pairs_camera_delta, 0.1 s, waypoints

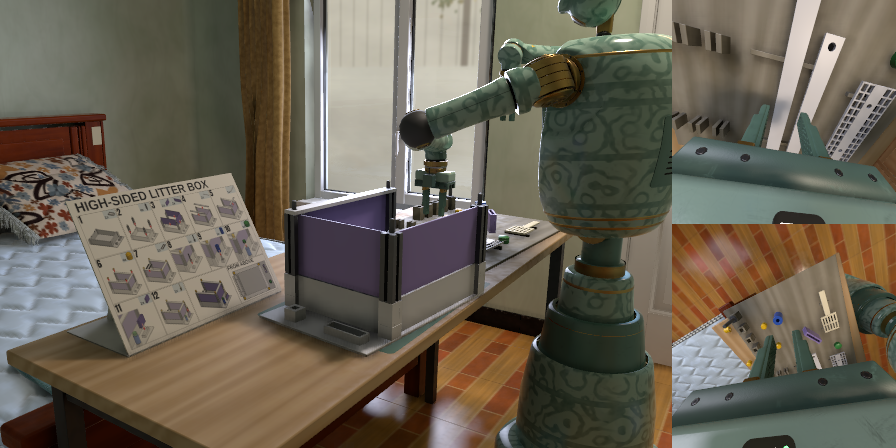R 575 -358 2056, 0 97 23, 64 18 -75, 24. L 290 -38 1820, 0 97 23, 78 14 -61, 40. Base. Camera 1265, 0 -97 -23

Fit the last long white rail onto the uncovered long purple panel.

R: position x=+0 y=+1 z=+0 rotation rx=+0.1 ry=+0.0 rz=+0.1 | L: position x=+1 y=+9 z=+5 rotation rx=+0.3 ry=+0.1 rz=+0.2 | base forward=+0 left=+0 turn_left=+0.0
